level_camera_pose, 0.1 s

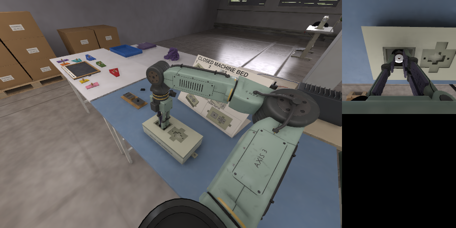R -39 430 415, 1 100 0, 73 0 -68, 19. Base. Head 12 42. Camera 503, 0 67 74, 100 0 0
R490608354501600500573500432019 B500500500 E500500

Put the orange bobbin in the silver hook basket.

R490608354501600500573500432009
